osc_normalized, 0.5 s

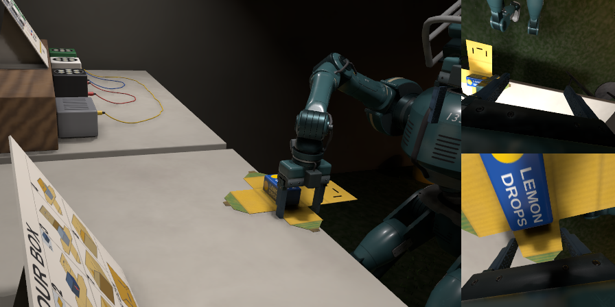R 532 36 12, 0 0 -100, -100 1 0, 86. L 343 237 273, 0 0 -100, 0 100 0, 110. Base. Camera 1059 760 474, -40 -85 -36, -92 39 9

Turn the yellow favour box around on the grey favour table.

[0.024, 0.004, -0.006, 0.000, 0.000, 0.000, -0.53, 0.000, 0.000, 0.000, 0.000, 0.000, 0.000, -1.00, -0.002, 0.000, 0.000]
